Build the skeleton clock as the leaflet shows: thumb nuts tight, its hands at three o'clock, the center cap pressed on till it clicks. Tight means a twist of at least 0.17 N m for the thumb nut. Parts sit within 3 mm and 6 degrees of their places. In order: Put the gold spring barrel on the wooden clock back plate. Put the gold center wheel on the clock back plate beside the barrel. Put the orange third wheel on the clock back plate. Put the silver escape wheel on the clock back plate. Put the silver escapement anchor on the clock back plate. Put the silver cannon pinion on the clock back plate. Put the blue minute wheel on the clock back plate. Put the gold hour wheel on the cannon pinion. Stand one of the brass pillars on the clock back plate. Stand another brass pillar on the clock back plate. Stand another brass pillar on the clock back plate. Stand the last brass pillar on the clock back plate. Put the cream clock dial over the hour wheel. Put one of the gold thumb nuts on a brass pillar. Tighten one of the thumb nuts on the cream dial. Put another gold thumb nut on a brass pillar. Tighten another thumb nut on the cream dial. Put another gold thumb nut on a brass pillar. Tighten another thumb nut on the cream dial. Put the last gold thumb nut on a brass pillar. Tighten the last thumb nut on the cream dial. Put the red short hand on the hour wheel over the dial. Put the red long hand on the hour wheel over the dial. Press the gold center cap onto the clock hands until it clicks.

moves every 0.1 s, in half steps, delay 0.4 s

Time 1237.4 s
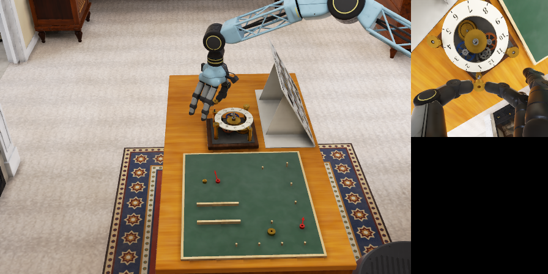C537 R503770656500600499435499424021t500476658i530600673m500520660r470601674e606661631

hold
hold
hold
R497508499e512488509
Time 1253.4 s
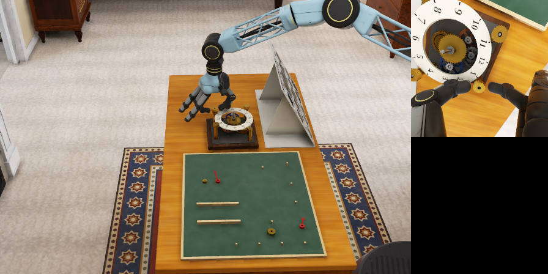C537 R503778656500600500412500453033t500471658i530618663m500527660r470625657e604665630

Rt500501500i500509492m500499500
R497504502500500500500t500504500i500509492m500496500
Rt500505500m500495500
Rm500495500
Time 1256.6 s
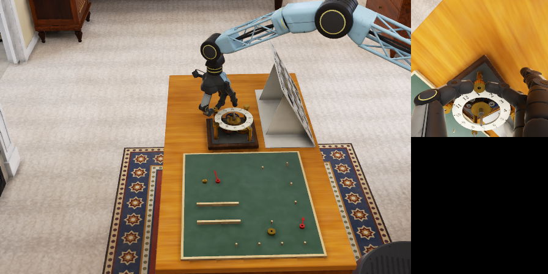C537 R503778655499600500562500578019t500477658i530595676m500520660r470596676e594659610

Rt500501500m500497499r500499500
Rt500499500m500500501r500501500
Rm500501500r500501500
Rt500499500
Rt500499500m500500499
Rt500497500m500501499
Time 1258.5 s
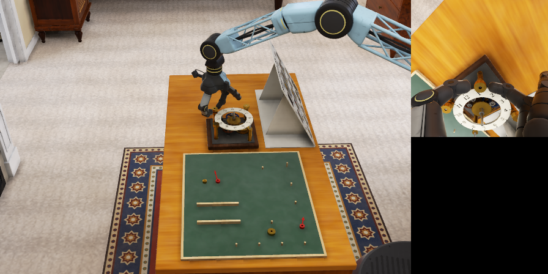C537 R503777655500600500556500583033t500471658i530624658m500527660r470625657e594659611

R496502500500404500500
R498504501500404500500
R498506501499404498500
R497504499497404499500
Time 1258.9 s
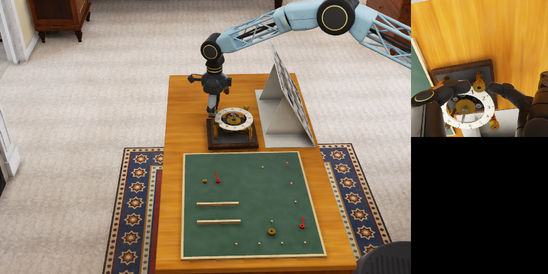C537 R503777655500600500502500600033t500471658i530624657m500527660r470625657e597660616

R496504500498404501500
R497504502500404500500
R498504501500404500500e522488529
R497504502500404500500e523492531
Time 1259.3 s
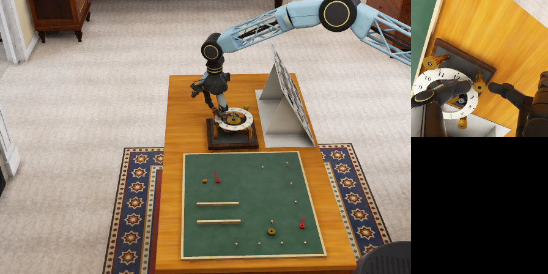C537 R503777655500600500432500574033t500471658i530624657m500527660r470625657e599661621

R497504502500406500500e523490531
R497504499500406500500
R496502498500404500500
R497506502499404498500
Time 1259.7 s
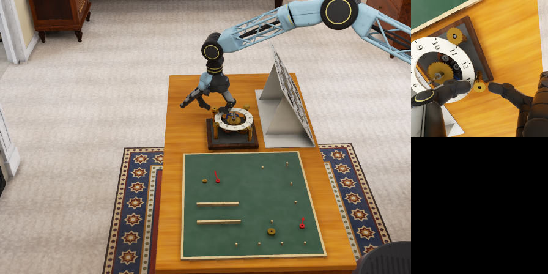C537 R503777655500600500403500523033t500471658i530624657m500527660r470625657e602662626

R497504502499404498500
R497504502500424500500
R496502500500460500500
R496504500
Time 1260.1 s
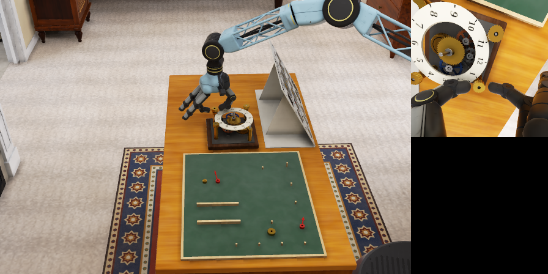C537 R503777655500600500409500458033t500471658i530624657m500527660r470625657e604664630

hold
Rt500503500m500497500
Rt500505500m500496500
Rm500496500
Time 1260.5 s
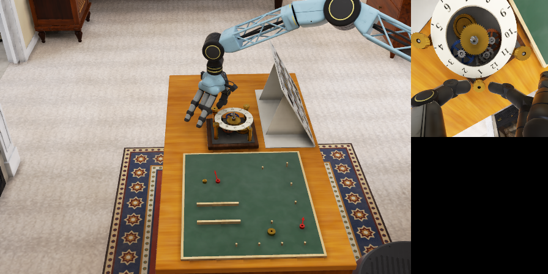C537 R503777655501600500435500424033t500471658i530624657m500527660r470625657e604666632

Rm500496500
Rt500498500m500496500
Rm500496500
Rm500496501
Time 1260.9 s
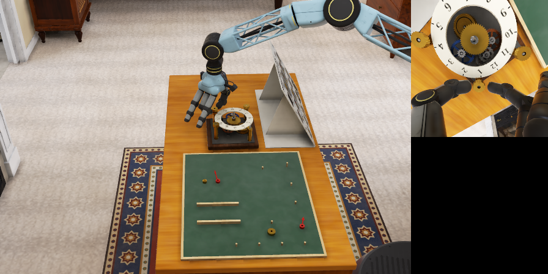C537 R503777656501600500435500424027t500474658i530624657m500525660r470625657e604666632

Rt500501500m500499500
R498504501t500504499i500497502m500496498r500496503
Rt500506498i500493506m500493496r500493506
Ri500492506r500493506
Rt500505498i500492506m500492497r500492506
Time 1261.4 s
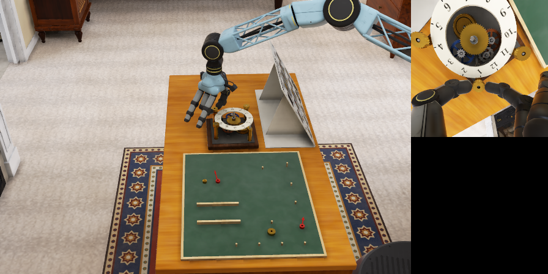C537 R503777655501600500435500424022t500474658i530623658m500520660r470624658e604666631

R497502502500520500500t500505498i500492506r500492506
R497502502500556500500i500492505m500492497r500492506
R498504501500584500500t500506498i500492505m500491496r500492505
R498504501500596500500i500492505r500492505e504468488
R498504501500596500500i500492505r500492505e504468488
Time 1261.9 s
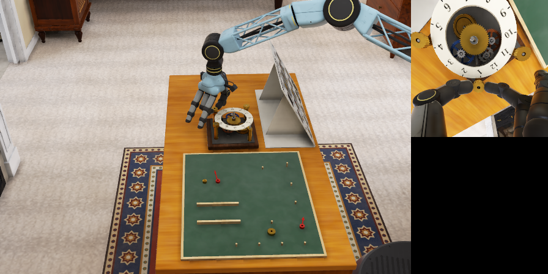C537 R503777655501600500434500425020t500476657i530615665m500519659r470615664e604666631

R498504501500596500500i500492505r500492505e501470486
R497502499500596500500i500493504r500494503e499468482
R497504499500596500500
R497504499500596500500
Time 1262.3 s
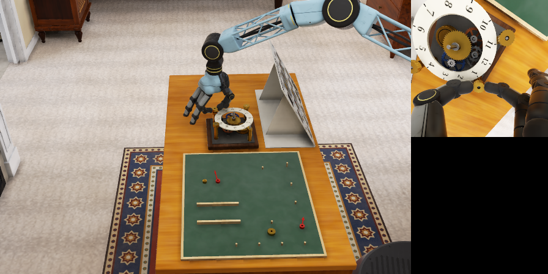C537 R503777655500600499402500480019t500476657i530604672m500519660r470605672e603664628

R497504499500596500500m500490496r500497501
R498502501500596500500
R500502500500596500500
R500504500500598500500
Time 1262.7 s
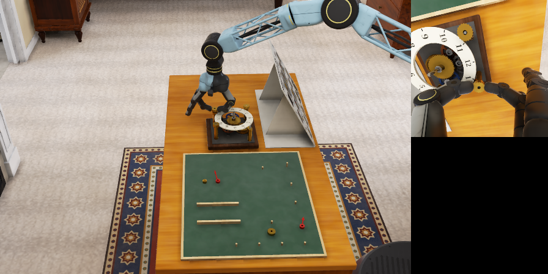C537 R503777655500600500411500545019t500476658i530597676m500519660r470598675e601662624

R497504499499598498500
R497504499499596498500e497478479
R497504499502596499500e497476479
R497504499502596499500
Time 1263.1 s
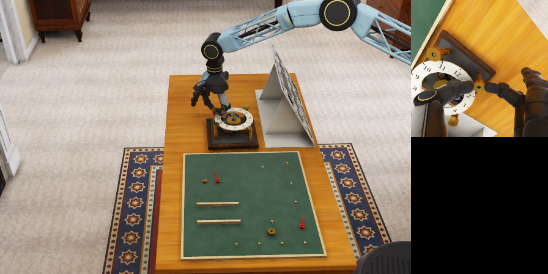C537 R503777655499600500451500587019t500477658i530597676m500520660r470596676e598660618

R495504499500596500500
R495504499500588500500
R497502499500554500500
R496504500502520499500
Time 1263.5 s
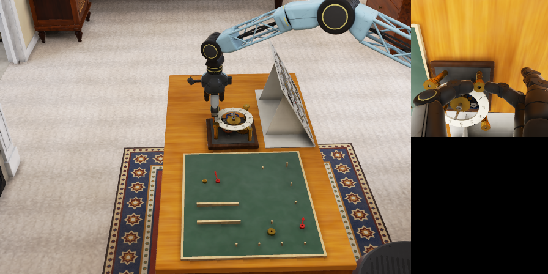C537 R503777655500600500525500597019t500477658i530597676m500519660r470596676e596660614

R496504500500502500500
hold
Ri500499500m500490496r500499501
Rt500502499m500495498r500499500
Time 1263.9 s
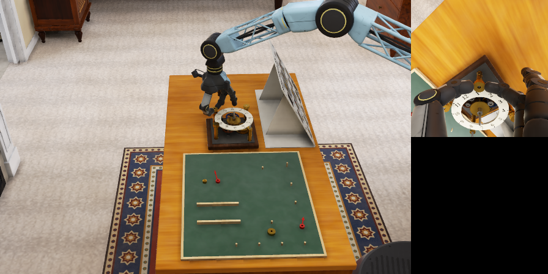C537 R503777655500600500562500579019t500477658i530597676m500519660r470596676e594659611

Rt500499500i500501500m500499500r500500499
Ri500501500m500501500r500501500
Rt500499500r500501500
Rt500499500
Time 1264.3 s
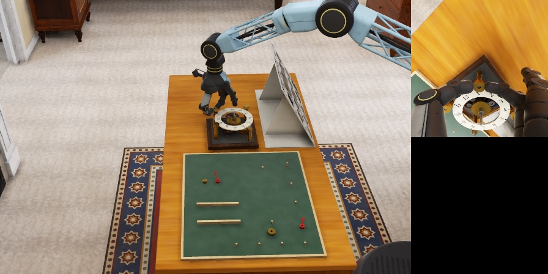C537 R503777655500600500562500579022t500476658i530598676m500521661r470596676e594659611

Rt500498500m500501500
Rt500495500i500503498m500505499r500503498
Ri500514491m500507499r500516491
Ri500520487r500517490
Ri500518488m500502500r500516490
Ri500513491m500499500r500514490
Ri500508493r500511491
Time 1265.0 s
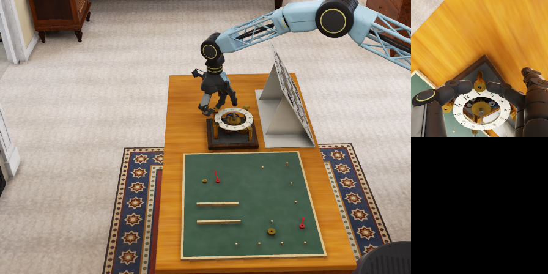C537 R503777655500600500562500579032t500472657i530605671m500527660r470605671e594659611

R497504502500476500500i500505496r500507494
R498504501500440500500i500502498r500504497
R498504501500414500500i500504496
R497504499500404500500i500503497r500501499
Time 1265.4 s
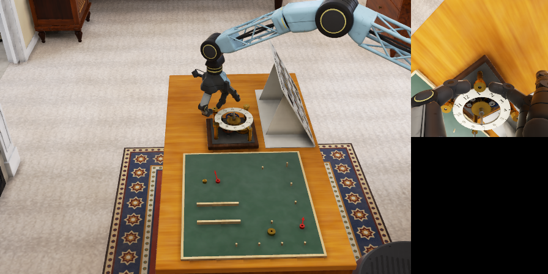C537 R503777655500600500562500579033t500471657i530622659m500527660r470620661e594659611

R496502500500404500500i500504497
R497504502500404500500
R497504502500404500500i500502498e523486531
R497504499499404498500e523488531
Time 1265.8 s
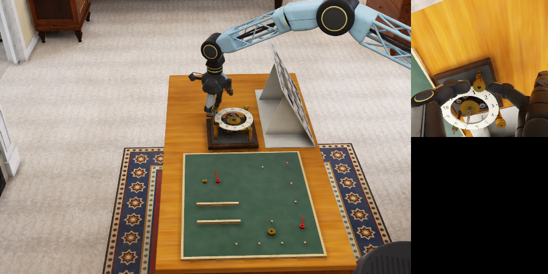C537 R503777655500600500515500599033t500470658i530622660m500527660r470624657e596659614

R497504499499404498500
R496504500498404501500
R497506499498404501500
R498504501500404500500
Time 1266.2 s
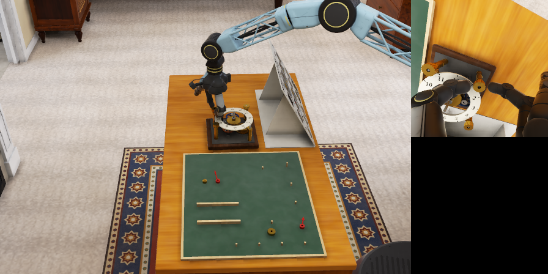C537 R503777655500600500450500587033t500470658i530625657m500527660r470625657e599660619

R497504499500404500500
R496504500500406500500
R498504504499406498500
R497504502499404498500e522494529
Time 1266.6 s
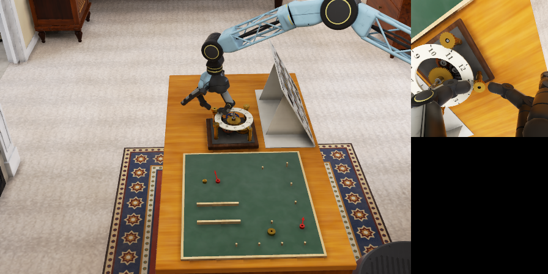C537 R503777655500600500404500528033t500470658i530625657m500527660r470625657e601661624

R498504501500404500500e523494531
R498506501500404500500e524494528
R497506499500416500500
R494502501500450500500
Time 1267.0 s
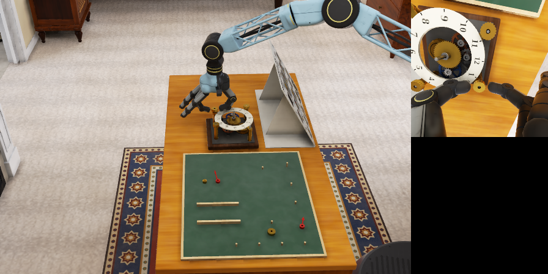C537 R503777655501600499407500462033t500470658i530625657m500527660r470625657e603664628

R496504500500482500500
R497504502
Rt500502500m500498500
Rt500505500m500496500
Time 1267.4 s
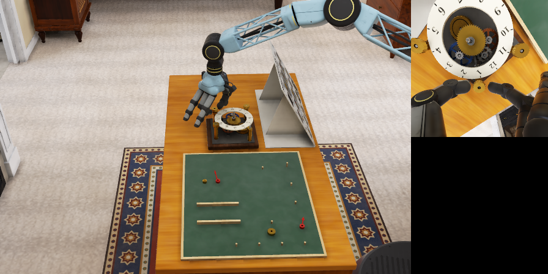C537 R503777655500600500434500425033t500470658i530625657m500527660r470625657e605666632

Rm500496500
Rt500504500m500496500
Rt500503500m500496500
Rt500503500m500496500
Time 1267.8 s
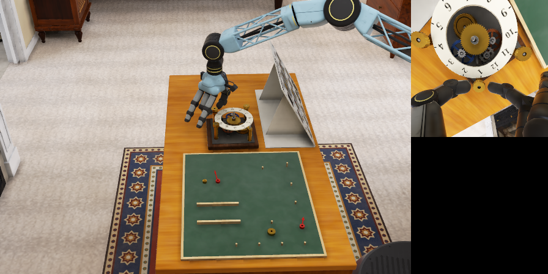C537 R503777656500600500435500424028t500473658i530625657m500524660r470625657e605666632

Rt500498500m500500501
Rt500500499i500498502m500497499r500498502
Rt500503498i500493506m500493497r500494505
Rt500505497i500493506m500491495r500493506
R497504502500510500500i500492506m500492496r500492506
R497504502500544500500t500506498i500492506m500491496r500492506
R497502502500578500500i500492506m500491497r500492506
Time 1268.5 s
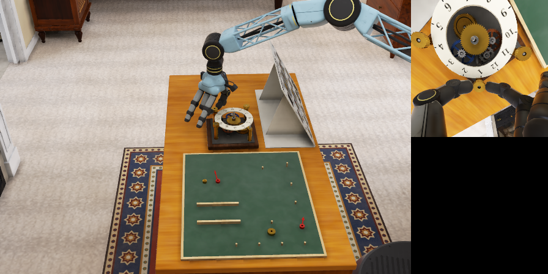C537 R503777656500600500435500424022t500475657i530622659m500520660r470623659e605666632

R497502499500594500500i500492505r500492505
R497504499500596500500i500492505r500492505
R497504499500596500500i500492505r500492505
R497504499500598500500i500492505m500491496r500492505e501472486
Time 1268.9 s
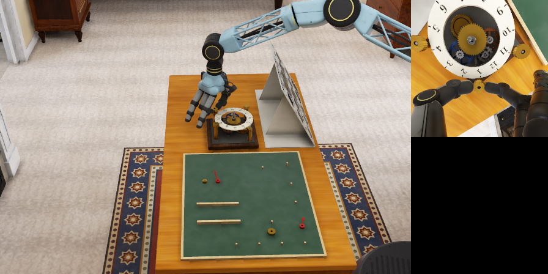C537 R503778656500600500422500438020t500476657i530614666m500519659r470614665e604665630

R498504501500596500500r500492504e501472486
R498504501499596498500r500493503e499472482
R497502499500596500500e497468479
R497504499500596500500r500496502e497470479
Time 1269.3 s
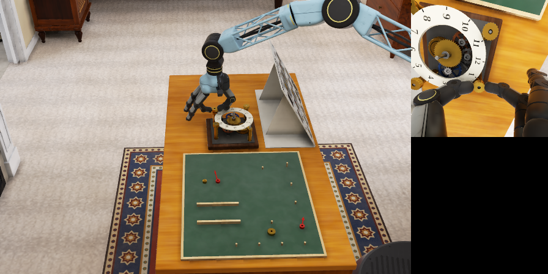C537 R503777655500600500400500500020t500477657i530604672m500519660r470604671e602662626

R497504499500596500500e497470476
R497504499500596500500e496472477
R497504499500596500500e497472476
R497504499500596500500e494474475
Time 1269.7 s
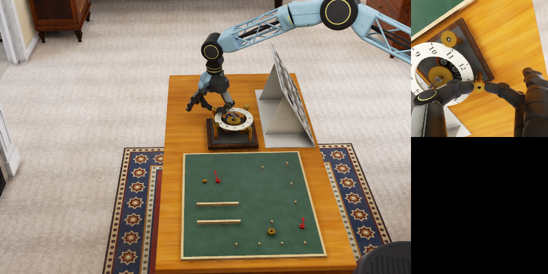C537 R503777655500600500428500569020t500477657i530600675m500520660r470596675e600661622

R497504499502596499500e494474475
R497504499502596499500e493474474
R497504499500596500500
R495504499500594500500
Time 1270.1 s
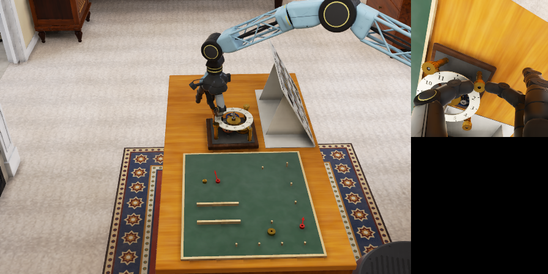C537 R503777655499600500486500599019t500477657i530599675m500520660r470594677e597660617

R495504499500566500500
R495504499500530500500
hold
hold
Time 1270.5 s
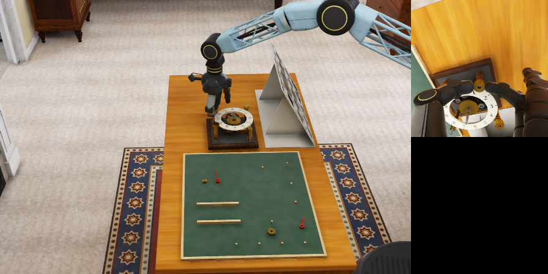C537 R503777655500600500551500586019t500477657i530599675m500520660r470594677e595659612

Rt500503499m500491496
Rt500501500m500496499
Rt500499500m500499500
Rm500501500
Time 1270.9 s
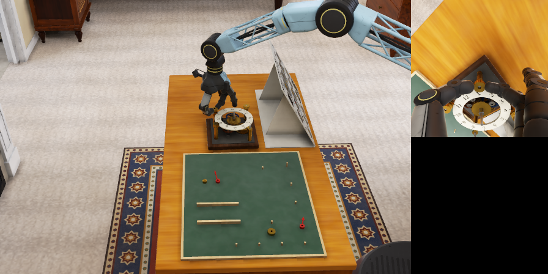C537 R503777655499600500562500578021t500477657i530599675m500521660r470594677e594659611

Rt500499500
Rt500499500
Rt500497500m500501500
Rt500495500i500506497m500505499r500507497
Ri500514491m500505499r500517491
Ri500517488r500520488
Ri500515489m500501500r500519487
Rt500499501i500512491r500514489
R498504501499498498500i500508494r500510492
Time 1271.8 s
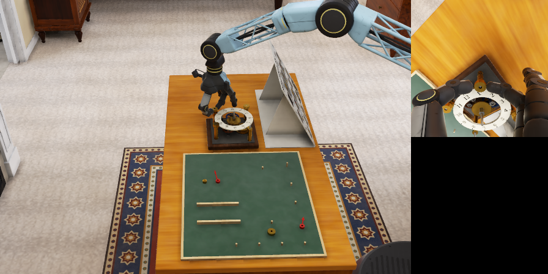C537 R503778654499600500562500579029t500473657i530603673m500525660r470598675e594659611

R498504501500470500500i500504496
R497504502500434500500
R497502502500410500500i500503497
R497502502500404500500i500503497r500501499
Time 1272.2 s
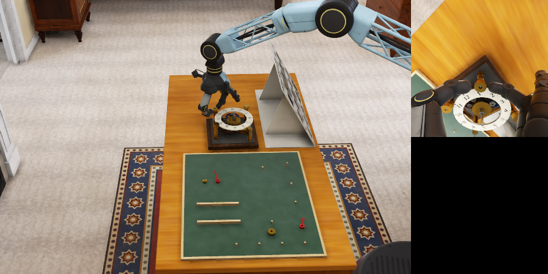C537 R503777654500600500561500579033t500471658i530623659m500527660r470621659e594659611

R497504499500404500500i500503497
R497504499500404500500i500503497
R497504499500404500500i500503497e523484531
R497504502500404500500i500503497
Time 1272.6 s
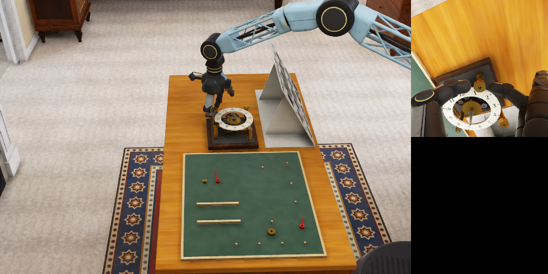C537 R503777655500600500512500599033t500471658i530621661m500527660r470624657e596660614

R497504502499404498500
R497504502499404498500i500503497
R497506499500404500500i500503497
R498504501498404501500
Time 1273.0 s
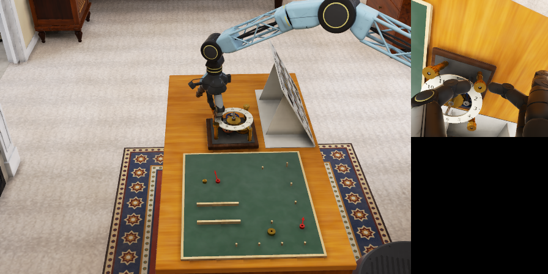C537 R503777655500600500447500585033t500471658i530618663m500527660r470625657e599660620

R498502501498404501500i500505496
R496504500500404500500i500506495
R496504500500404500500e522492529
R496504500500404500500i500505496
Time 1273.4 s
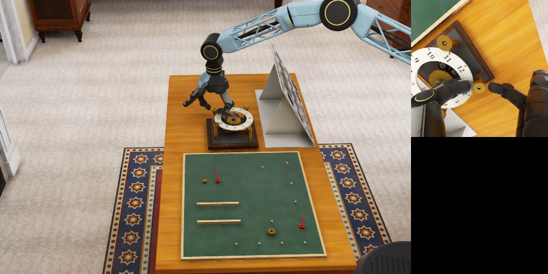C537 R503778655500600500409500541033t500471658i530616665m500527660r470625657e601662624

R498504504500406500500i500505496
R498506501499404498500i500505496
R496502500500422500500i500503497
R497504502500456500500
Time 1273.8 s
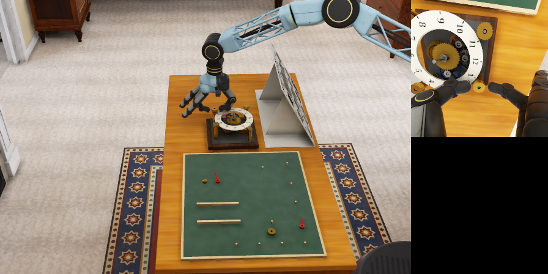C537 R503777655500600500403500475033t500471658i530619662m500527660r470625657e603664629

hold
R497504499
Rt500503500m500497501
Rt500505500m500496501
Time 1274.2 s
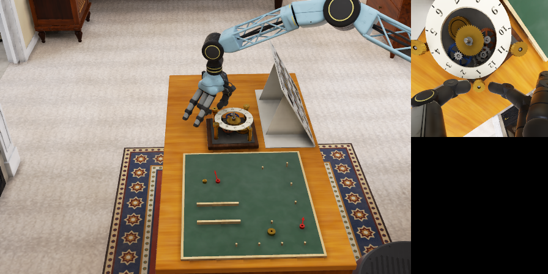C537 R503777656500600500434500425033t500471658i530623658m500527660r470625657e605666632

Rm500495500
Rt500504500m500495500
Rt500498500m500495500
Rm500495500
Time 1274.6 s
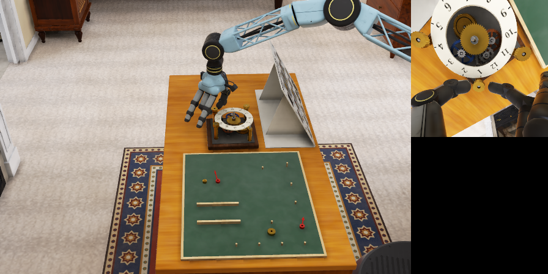C537 R503777655500600500435500424031t500472658i530624657m500526660r470625657e605666632

Rt500500499m500499499
Rt500503498i500497503m500496497r500497503
R497504502t500506498i500493506m500493496r500493506
Rt500506498i500493506m500491496r500493506
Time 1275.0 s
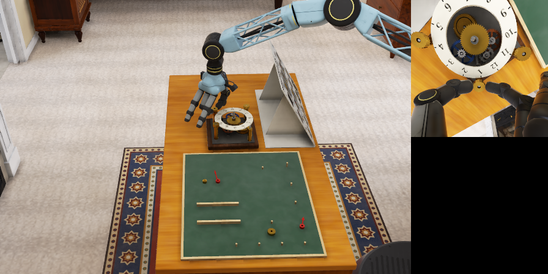C537 R503777655500600500435500424023t500474658i530624657m500521661r470625657e605666632

R497504502500516500500t500506498i500492506m500491496r500492506
R497504502500552500500i500492506m500491496r500492506
R497504502500582500500i500492506r500492506e504472491
R498504501500596500500i500492505r500492505e502470487
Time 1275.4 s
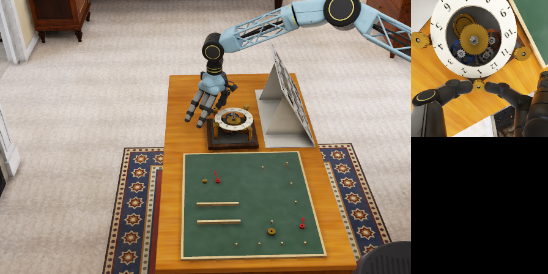C537 R503777655500600500435500424020t500476657i530619662m500519659r470619661e605666632

R498504501500598500500i500492505m500491496r500492505e501470486
R498504501499596498500i500492505r500492505e499470482
R497504499499596498500i500492504r500492505e499470482
R498504501500596500500r500492504
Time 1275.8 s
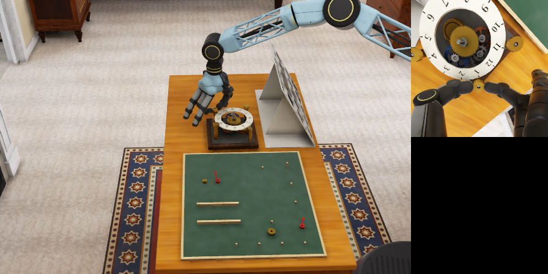C537 R503777656500600500411500454020t500476657i530611668m500519659r470611668e604664629

R497504499500596500500
R498504501500596500500i500495502
R498504501500596500500r500497501
R497504499502596499500
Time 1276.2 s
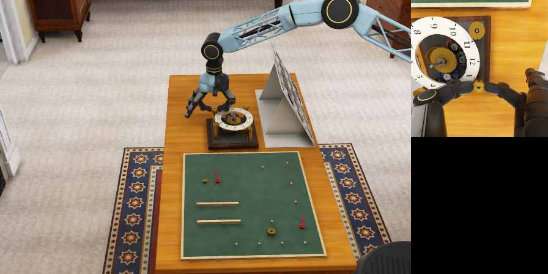C537 R503777655500600499404500529019t500476657i530600674m500519660r470600674e601662625

R497504499502596499500
R496504498500596500500e499474479
R497504499500596500500e500474481
R497504499500596500500
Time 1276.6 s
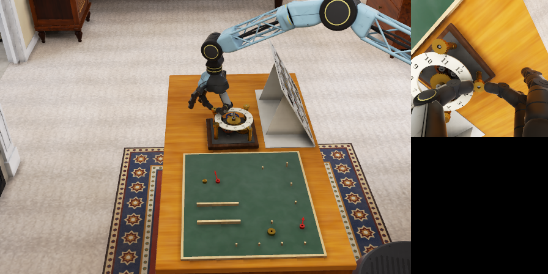C537 R503777655500600499436500577019t500476657i530596676m500519660r470596676e599661620

R496504498502596499500
R496504498500596500500
R496504498500590500500
R497504499500560500500
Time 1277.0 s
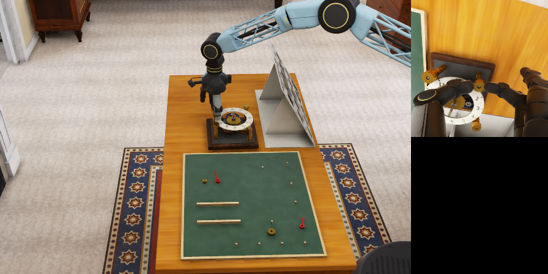C537 R503777655500600500498500600019t500476657i530595676m500519660r470595676e597660616

hold
hold
hold
Rt500502499m500495498
